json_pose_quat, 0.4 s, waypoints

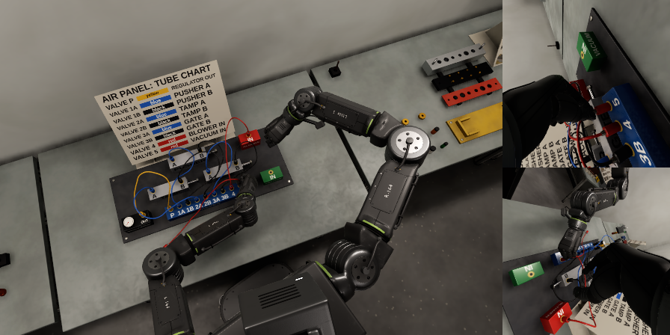R 491 -313 251, 23 5 -97, -20 98 0, 15, tips 12 20 104, 13 59 106, 5 37 62, -8 34 55, -18 33 50. L 483 -165 81, 70 20 -68, -18 98 10, 0, tips 12 -35 106, 13 -46 106, 5 -38 54, -8 -35 48, -18 -35 43. Base. Camera 157 -1 1220, 29 -19 -94, -56 -83 -1
{"right": {"position": [0.491, -0.313, 0.251], "rotation": [0.119, -0.100, 0.988, 0.014], "gripper": 0.015, "thumb": [0.012, 0.020, 0.104], "index": [0.013, 0.059, 0.106], "middle": [0.005, 0.037, 0.062], "ring": [-0.008, 0.034, 0.055], "little": [-0.018, 0.033, 0.050]}, "left": {"position": [0.483, -0.165, 0.081], "rotation": [0.390, -0.064, 0.915, 0.083], "gripper": 0.000, "thumb": [0.012, -0.035, 0.106], "index": [0.013, -0.046, 0.106], "middle": [0.005, -0.038, 0.054], "ring": [-0.008, -0.035, 0.048], "little": [-0.018, -0.035, 0.043]}, "base": [0.000, 0.000, 0.000]}

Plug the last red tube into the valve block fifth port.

{"right": {"position": [0.492, -0.313, 0.251], "rotation": [0.119, -0.100, 0.988, 0.013], "index": [0.013, 0.058, 0.106], "middle": [0.005, 0.037, 0.063], "little": [-0.018, 0.033, 0.049]}, "left": {"position": [0.485, -0.165, 0.080], "gripper": 0.004, "thumb": [0.013, -0.028, 0.105], "index": [0.013, -0.050, 0.105], "middle": [0.005, -0.038, 0.060], "ring": [-0.008, -0.034, 0.053], "little": [-0.018, -0.033, 0.048]}}
